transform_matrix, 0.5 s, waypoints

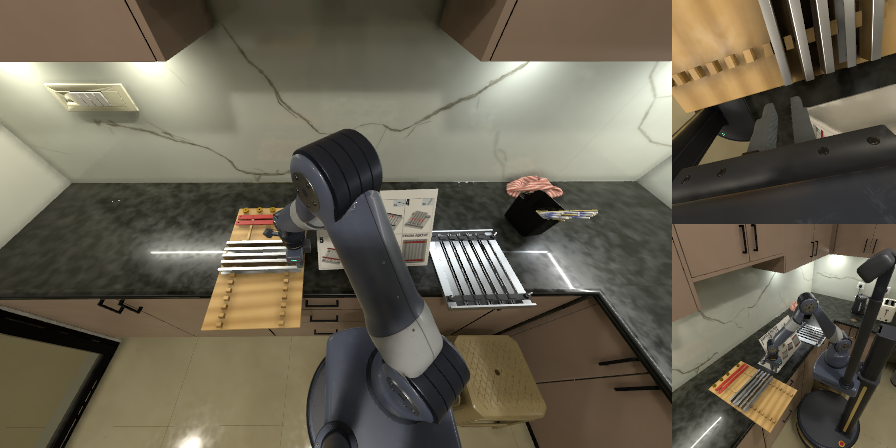R 397 278 99, 0 -1 -100, 100 3 0, 19. Base. Head 0 52. Camera 17 155 786, 62 0 -78, 0 -100 0
matrix: -0.032 0.999 0.000 0.397 0.999 0.032 -0.007 0.278 -0.007 -0.001 -1.000 0.099; gripper: 0.019
base: 0.000 0.000 0.000
head: 0.000 0.899

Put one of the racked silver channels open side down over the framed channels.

matrix: -0.032 0.999 0.000 0.408 0.999 0.032 0.002 0.355 0.002 0.000 -1.000 0.073
head: -0.001 0.898
